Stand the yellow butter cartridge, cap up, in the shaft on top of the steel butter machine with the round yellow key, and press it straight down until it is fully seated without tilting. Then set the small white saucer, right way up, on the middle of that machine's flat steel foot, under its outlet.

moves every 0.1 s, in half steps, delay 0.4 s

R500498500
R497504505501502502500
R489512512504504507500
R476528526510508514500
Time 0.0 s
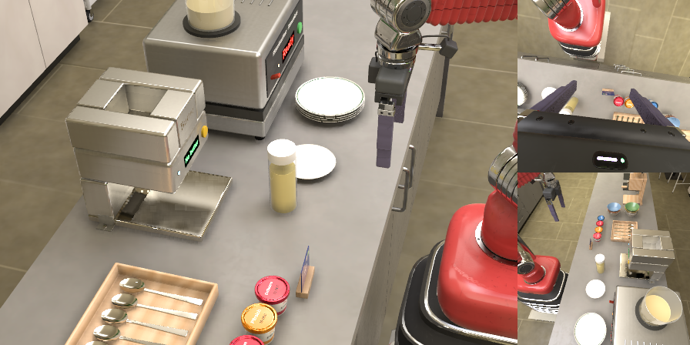C539 R547721546500600500470500404128

R464546542516514520496
R452562558520518527500
R441574571525520536500
R436580581528522540500
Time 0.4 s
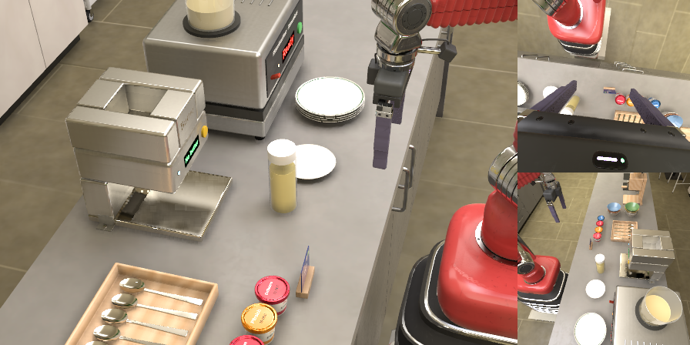C539 R546723548496600502468501405128

R435582583529524542496
R435580585529524544500
R438578582529522544500
R441574577529520542500
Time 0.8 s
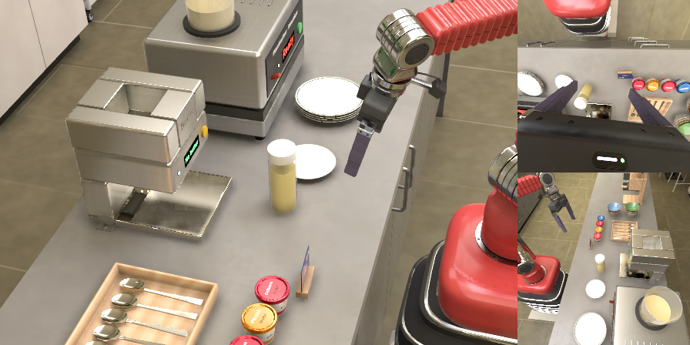C539 R535738561477595520454508411124

R444572574528520538496
R447570569525518536500
R452566566525518535500
R460556555522514531500
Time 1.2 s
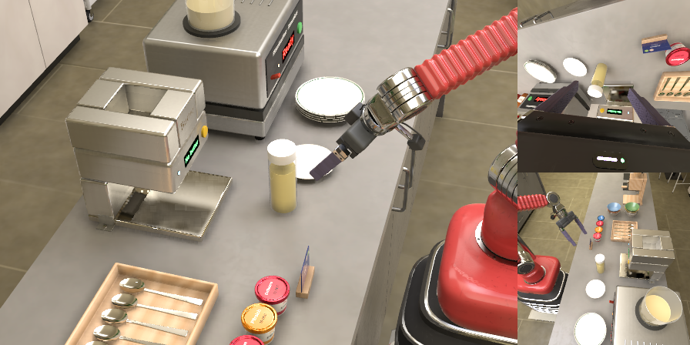C539 R521755579457578545437509423120

R465546544516510527500
R473534531512506521500
R483522520508504514500
R491510511504502507500
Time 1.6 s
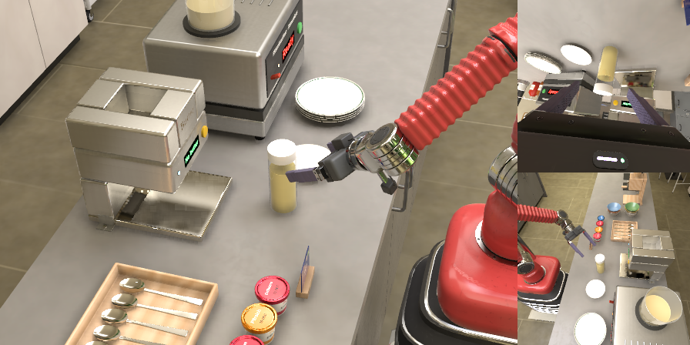C539 R510770594447556564425505434116

hold
R501498502
hold
hold
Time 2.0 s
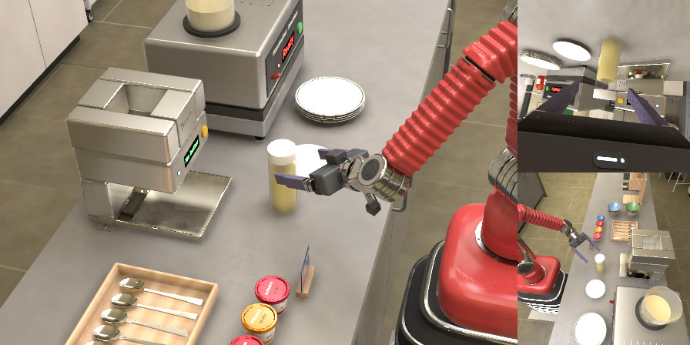C539 R505777600444543571422500438116

hold
hold
R500496500
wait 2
R501498502501502502496
R495500506
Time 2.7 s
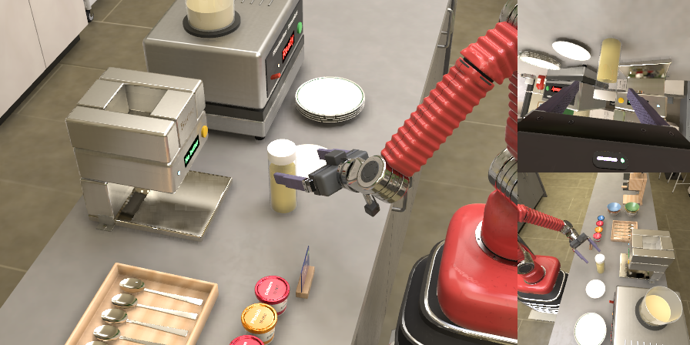C539 R505777600444543571422500438116

R489506512500500500489
R481514520
R473520529500500500489
R463524538
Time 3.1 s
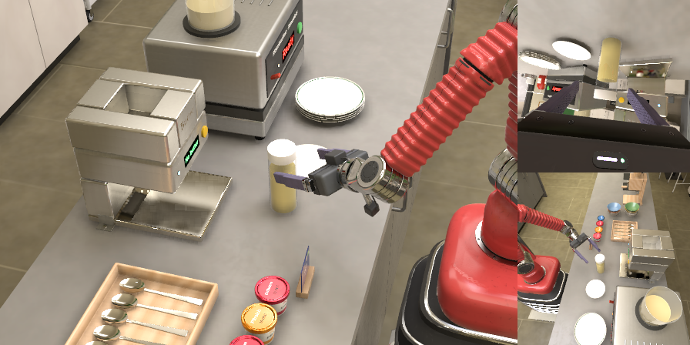C539 R505777601444542571421500438116

R460526541500500500491
R463526538
R468524534
R478516523
